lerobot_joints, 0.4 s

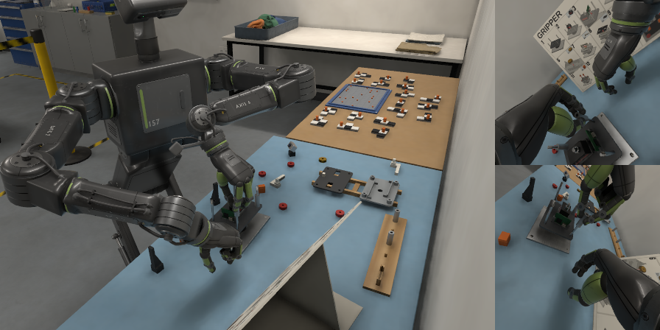R joints 84 37 -95 80 120 -60 -63, 505 -107 58, 0 0 -100, -8 100 0, 30, tips 15 25 125, 24 70 125, 7 70 126, -10 40 66, -21 39 60. L joints 96 13 -98 114 57 -99 113, 431 -4 131, 3 3 -100, -97 -22 -4, 4, tips 15 -35 124, 24 -53 126, 6 -56 125, -10 -43 56, -22 -42 51. Torso joints 376. Base. Camera 1047 -435 673, -69 53 -50, 61 79 -2
{"right_j1.pos": 83.9, "right_j2.pos": 37.0, "right_j3.pos": -95.2, "right_j4.pos": 80.1, "right_j5.pos": 119.6, "right_j6.pos": -59.7, "right_j7.pos": -62.8, "right_grip.pos": 31, "right_thumb_x.pos": 14.6, "right_thumb_y.pos": 24.8, "right_thumb_z.pos": 124.8, "right_index_x.pos": 23.8, "right_index_y.pos": 69.6, "right_index_z.pos": 125.4, "right_middle_x.pos": 6.5, "right_middle_y.pos": 69.7, "right_middle_z.pos": 125.7, "right_ring_x.pos": -9.8, "right_ring_y.pos": 40.3, "right_ring_z.pos": 65.8, "right_little_x.pos": -21.4, "right_little_y.pos": 39.3, "right_little_z.pos": 59.5, "left_j1.pos": 96.0, "left_j2.pos": 12.8, "left_j3.pos": -97.8, "left_j4.pos": 114.4, "left_j5.pos": 57.2, "left_j6.pos": -99.2, "left_j7.pos": 113.2, "left_grip.pos": 4, "left_thumb_x.pos": 14.9, "left_thumb_y.pos": -35.5, "left_thumb_z.pos": 123.9, "left_index_x.pos": 24.3, "left_index_y.pos": -52.8, "left_index_z.pos": 125.7, "left_middle_x.pos": 5.6, "left_middle_y.pos": -55.7, "left_middle_z.pos": 125.0, "left_ring_x.pos": -9.9, "left_ring_y.pos": -42.8, "left_ring_z.pos": 55.6, "left_little_x.pos": -21.8, "left_little_y.pos": -41.8, "left_little_z.pos": 50.8, "t1.pos": 376.2, "forward.pos": 0.0, "left.pos": 0.0, "turn_left.pos": 0.0}

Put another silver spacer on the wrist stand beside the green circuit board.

{"right_j1.pos": 83.5, "right_j2.pos": 36.9, "right_j3.pos": -95.2, "right_j4.pos": 79.9, "right_j5.pos": 119.5, "right_j6.pos": -59.4, "right_j7.pos": -63.1, "right_grip.pos": 31, "right_thumb_x.pos": 14.7, "right_thumb_y.pos": 24.6, "right_thumb_z.pos": 124.8, "right_index_x.pos": 23.8, "right_index_y.pos": 69.7, "right_index_z.pos": 125.4, "right_middle_x.pos": 6.4, "right_middle_y.pos": 70.0, "right_middle_z.pos": 125.6, "right_ring_x.pos": -9.8, "right_ring_y.pos": 40.5, "right_ring_z.pos": 65.6, "right_little_x.pos": -21.3, "right_little_y.pos": 39.3, "right_little_z.pos": 59.0, "left_j1.pos": 92.1, "left_j2.pos": 12.2, "left_j3.pos": -102.4, "left_j4.pos": 113.7, "left_j5.pos": 52.0, "left_j6.pos": -96.7, "left_j7.pos": 115.7, "left_grip.pos": 0, "left_thumb_x.pos": 15.3, "left_thumb_y.pos": -46.7, "left_thumb_z.pos": 120.4, "left_index_x.pos": 22.6, "left_index_y.pos": -46.8, "left_index_z.pos": 123.5, "left_middle_x.pos": 5.8, "left_middle_y.pos": -49.4, "left_middle_z.pos": 122.0, "left_ring_x.pos": -10.1, "left_ring_y.pos": -42.6, "left_ring_z.pos": 55.7, "left_little_x.pos": -21.4, "left_little_y.pos": -41.8, "left_little_z.pos": 50.8, "t1.pos": 379.7, "forward.pos": 0.1, "left.pos": 0.1, "turn_left.pos": 0.0}
